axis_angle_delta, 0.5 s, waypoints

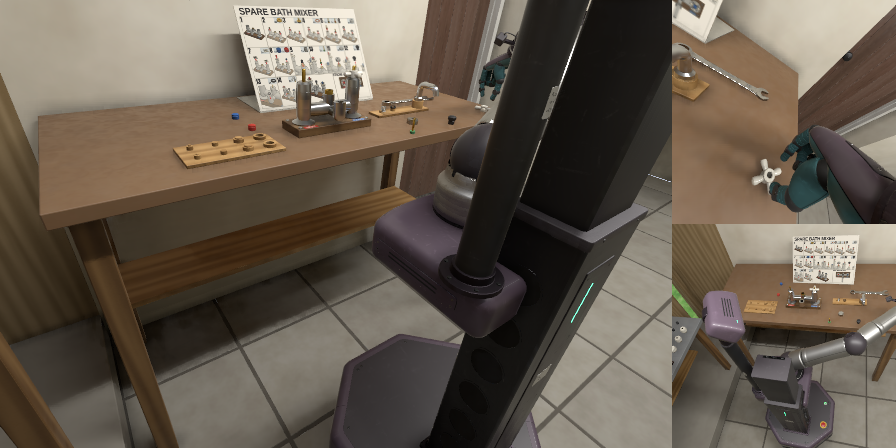R 463 -564 895, 0 1 -100, 97 -24 0, 19, tips 15 23 124, 15 71 126, 6 43 74, -10 40 66, -21 39 59. Base. Camera -276 549 1151, 69 -50 -53, -56 -83 5

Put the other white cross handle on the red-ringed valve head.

position: 0.0 0.0 -4.1; gripper: 2.0; thumb: 0.0 0.0 0.0; index: 0.0 -0.1 0.0; middle: 0.0 0.0 0.0; ring: 0.0 0.0 0.0; little: -0.1 0.0 -0.1
base: 0.0 0.0 0.0
